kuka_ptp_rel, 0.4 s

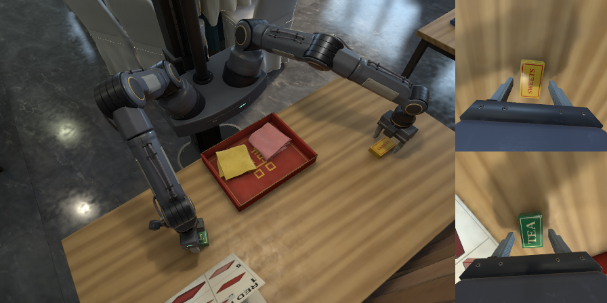R joints 20 44 -1 81 -23 50 -72, 523 -385 828, 0 0 -100, -91 42 0, 72. L joints -1 74 -59 42 38 72 -120, 644 376 823, 0 0 -100, 100 -1 0, 75. Torso joints 503. Base. Camera 836 -386 1706, -49 26 -83, 57 82 -8

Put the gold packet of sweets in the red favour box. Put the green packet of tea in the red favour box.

R: PTP_REL {A1 0.33, A2 2.51, A3 -0.53, A4 -0.69, A5 -0.42, A6 -1.92, A7 0.54}
R: GRIP(67.7)
L: PTP_REL {A1 1.18, A2 1.56, A3 1.03, A4 -0.70, A5 0.29, A6 -1.54, A7 0.05}
L: GRIP(69.0)
